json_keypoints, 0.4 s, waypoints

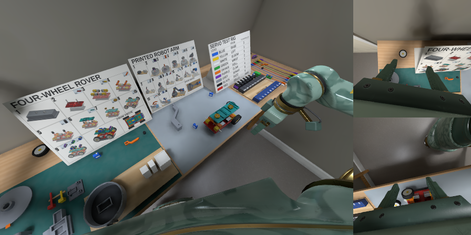R 311 -408 141, 6 2 -100, -38 92 0, 71. L 458 482 305, 37 6 -93, 16 -99 0, 76. Base. Camera 134 -18 534, 60 -15 -78, -24 -97 0
{"right": {"points": [303.5, -410.5, 260.7, 328.3, -449.7, 141.1, 293.5, -365.6, 140.9]}, "left": {"points": [412.7, 475.0, 416.2, 465.4, 434.8, 305.3, 449.7, 529.4, 305.0]}, "base": [0.0, 0.0, 0.000]}

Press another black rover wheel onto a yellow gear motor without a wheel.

{"right": {"points": [305.7, -407.6, 263.1, 323.4, -449.3, 143.1, 288.6, -365.2, 143.2]}, "left": {"points": [428.4, 558.6, 338.9, 464.7, 486.5, 238.1, 507.8, 572.1, 237.9]}, "base": [0.1, 0.0, 0.000]}
